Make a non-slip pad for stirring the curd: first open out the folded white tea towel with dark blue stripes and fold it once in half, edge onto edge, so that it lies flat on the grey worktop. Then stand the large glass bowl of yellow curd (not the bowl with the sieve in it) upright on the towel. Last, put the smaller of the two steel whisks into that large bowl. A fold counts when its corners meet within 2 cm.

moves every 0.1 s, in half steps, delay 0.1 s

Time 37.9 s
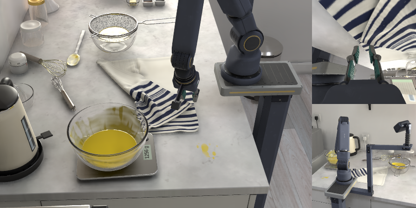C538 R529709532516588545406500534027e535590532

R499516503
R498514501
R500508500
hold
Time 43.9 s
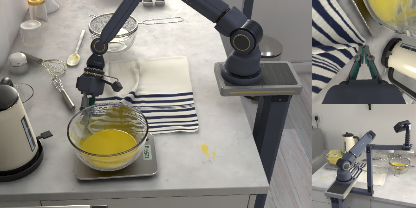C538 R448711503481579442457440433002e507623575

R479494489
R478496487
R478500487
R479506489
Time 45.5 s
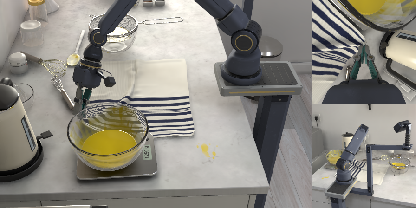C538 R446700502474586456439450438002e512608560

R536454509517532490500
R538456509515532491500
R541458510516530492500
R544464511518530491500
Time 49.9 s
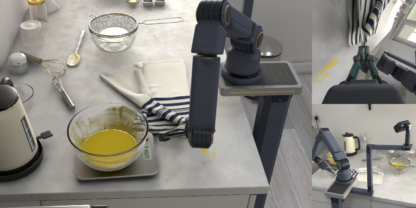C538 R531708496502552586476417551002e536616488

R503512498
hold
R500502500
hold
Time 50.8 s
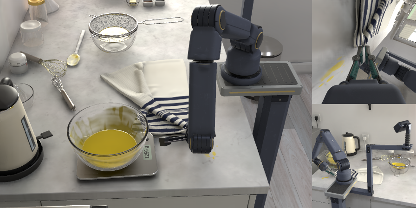C538 R531711495503552585476417551008e533618487

hold
R501498497
R501496486
R500496472
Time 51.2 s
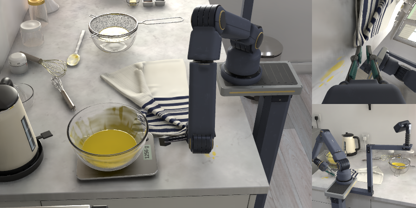C538 R531710495503552585476417551012e533618487

R501492467
R500486469498500501500
R499474479490504499500
R495460489479506496500
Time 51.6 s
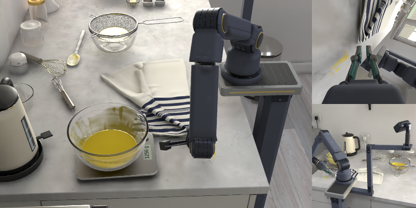C538 R531708488503552585477417551012e535619485

R493446497472508496500
R491438505469510495506
R478446525472516500500
R462460546477520509512
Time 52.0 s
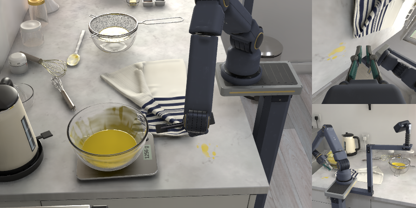C538 R530697487509568573478430568012e536605497

R451472562481524514500
R446480573480526517518
R442482577480526517500
R442482577482524516514
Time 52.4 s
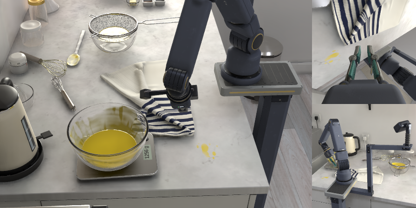C538 R520690500514580558497442581022e539593515

R443482576482524516500
R444482578482524516508
R444482581482524516500
R441484580482524516506
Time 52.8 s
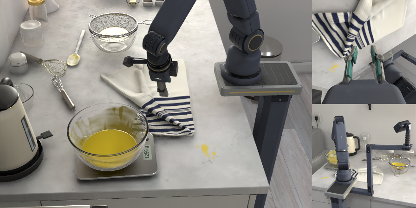C538 R507686518513590542520456588039e544587529

R438494579482526516500
R434506577482526513500
R433518575484524512500
R431526575484524512500
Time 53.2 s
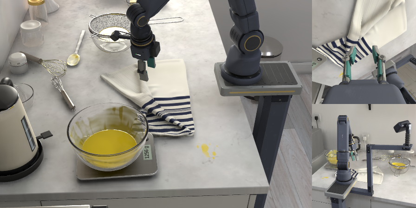C538 R494685535510596526541472587045e545585537

R431530575485524509500
R431530575485524509500
R431530575484524512500
R432532574484522512500
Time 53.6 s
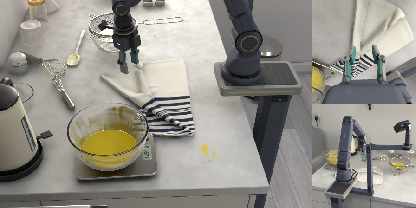C538 R479691552507599512559486580045e534589544

R439540570486520508500
R446546561490516506500
R461548540493508504500
R476544519
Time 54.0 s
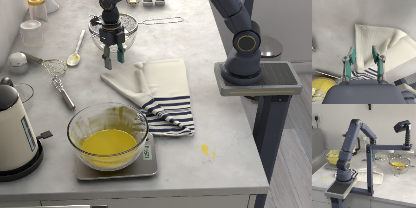C538 R465699567501600501571498571045e523597553

R487526506501500502500
hold
R499502498
hold
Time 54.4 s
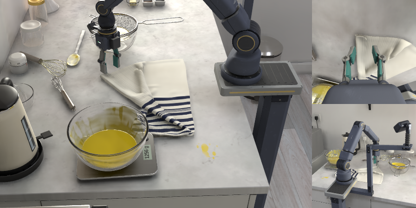C538 R462705570500600500572500570045e518601556

hold
hold
R495514496500502500504
R491528494500502500507e485516507
R491530494500502500500
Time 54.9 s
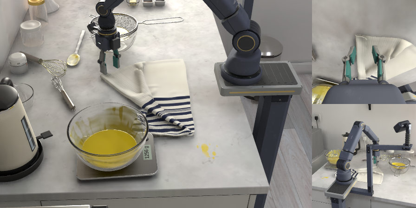C538 R462707570500600500572500570045e517602555

R495524496
R496520498
R496516498
R488508488
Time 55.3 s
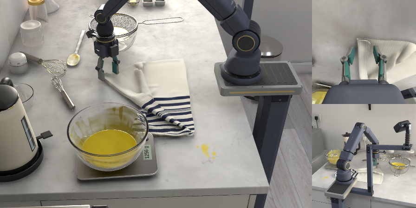C538 R460712569500600500572500569052e514605556

R479502480
R475500478
R477500477
R474500476
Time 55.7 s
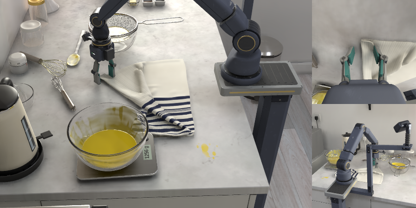C538 R456714565500600500572499569052e512608555

R474500476
R476500475
R477500477
R477498477
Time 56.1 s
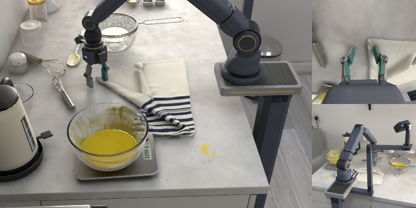C538 R451713560500600500572499569052e509610552

R477494477
R483480484
R490464492498502501497
R495466503498510501500
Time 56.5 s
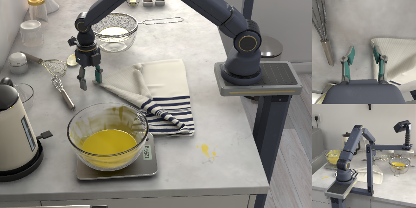C538 R446711555500600500572499569052e507612549

R499480510500520500492
R500488516500528500500
R502492520500532500491
R503496524500534500500
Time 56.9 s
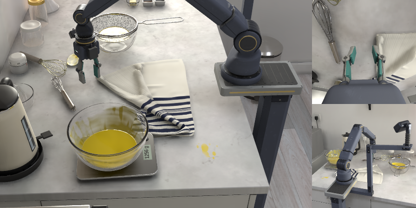C538 R446706557500600500581500558044e509610549

R504496521500534500494
R504496521500534500500
R502496520500534500495
R502496520502532499500
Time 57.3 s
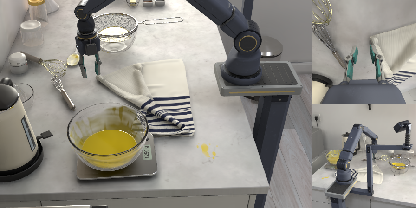C538 R446705562500600500594500535035e509610549

R503496517502528499500
R503496512500522500500
R501496509500516500500
R501498506
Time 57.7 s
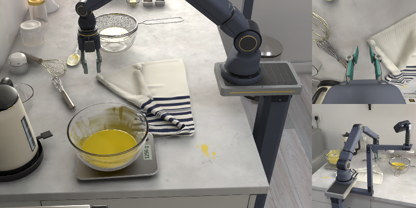C538 R447704565500600500599500515031e509610549

R501500502500502500503
R500500500500500500503
R500500500500500500503
R500500500500500500503
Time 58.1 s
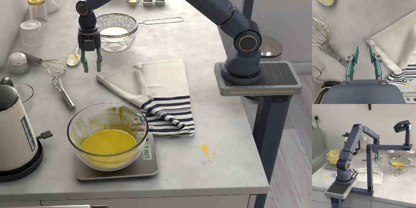C538 R447704566500600500599500511031e509609549

R500500500500500500503
R500500500500500500497
hold
hold
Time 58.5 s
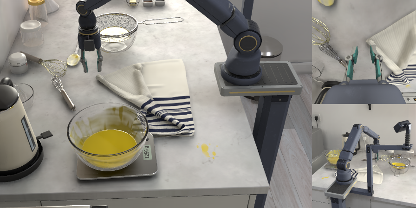C538 R447704566500600500599500511034e509609549

hold
hold
hold
R503502501498488504500
R504506502497476507500
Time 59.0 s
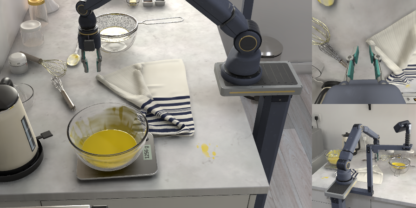C538 R447704566500600500599500511029e509609549

R506506506495470508500
R508506505494466509500
R508506505494466509500
R508506502495468508500
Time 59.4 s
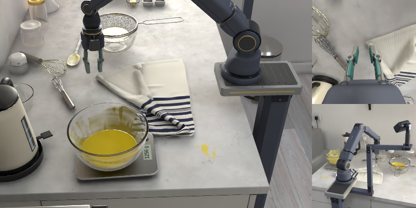C538 R448705567495600496595506532029e512607554

R509504504496468509500
R508504505495466510500
R508506505494466509500
R508506505494468509500
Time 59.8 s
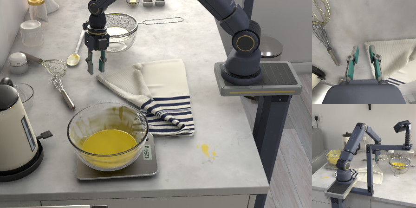C538 R450706568490599490583514554029e515606559

R509506504494468509500
R508504502495468508500
R507506503495468508500
R507508503495470508500
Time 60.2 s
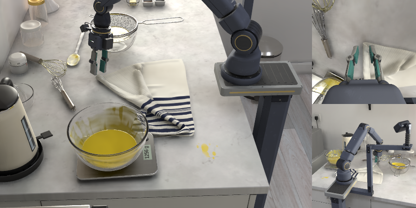C538 R452707569487598483566521572029e517606566

R505512501496480505500
R503518501498490501500
R500520500
R500520500500500500503
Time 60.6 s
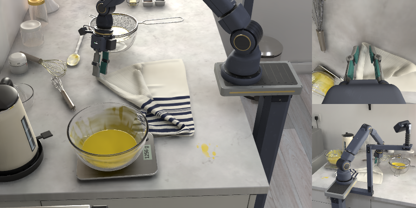C538 R453710569486597478552525581029e517607570

R499514498500500500503
R498504497500500500496
R497500495
R494500494500500500493
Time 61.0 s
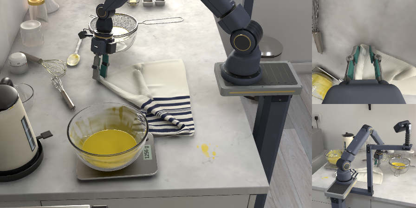C538 R453713569487597478552525582029e516609571

R494500494
R496498493500502500492
R496496493
R497496495498500501497
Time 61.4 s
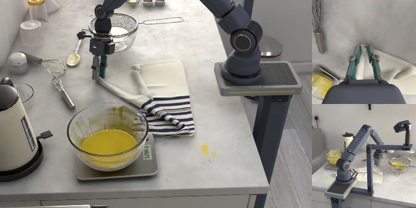C538 R452713567487597479552525581021e515609570

R498496497
R498498497500500500497
R495500496
hold
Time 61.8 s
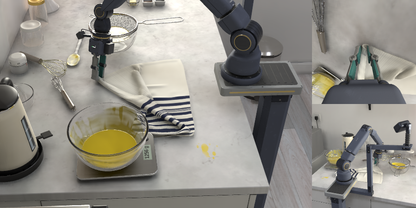C538 R451712566486597478552526581015e515609569

hold
hold
hold
R500500500500500500494
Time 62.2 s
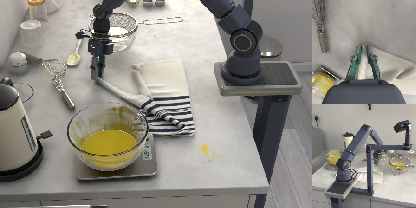C538 R451712566486597478552526581015e515609569

hold
hold
hold
hold
hold
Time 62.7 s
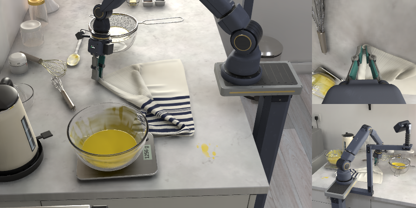C538 R451712566486597478552526581009e515609569

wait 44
R501494497503500498500
R499482491514502492500
R499470487523504484500
R501464486527504479500
R499468487528504481500
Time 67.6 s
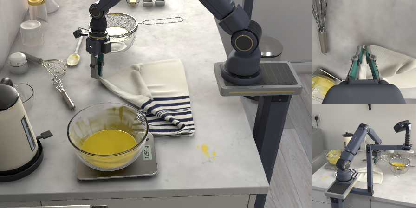C538 R451708565492599487555515582009e514607562

R494478487528504481500
R494492487527504479500
R493502488527504479500
R491508489528504481500
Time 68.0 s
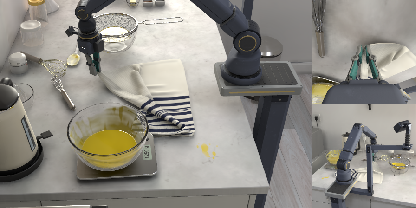C538 R450703562508599508558489581009e510609549

R488512488528504481500
R487514489528504481500
R488516491528504481500
R489520493526504482500
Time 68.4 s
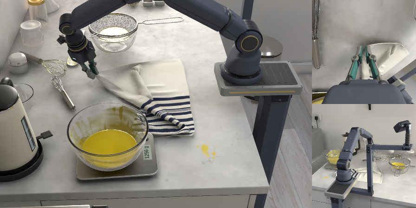C538 R447706559523593528557464574009e502620540

R489526493525504483500
R491524494519504486500
R497514495510502494500
hold
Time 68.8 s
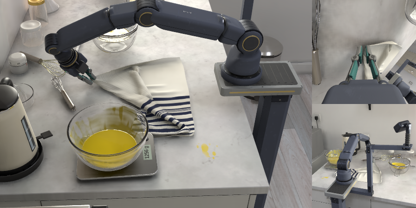C538 R445710558536583543553444564009e495637534

hold
hold
R500500500500500500519
hold
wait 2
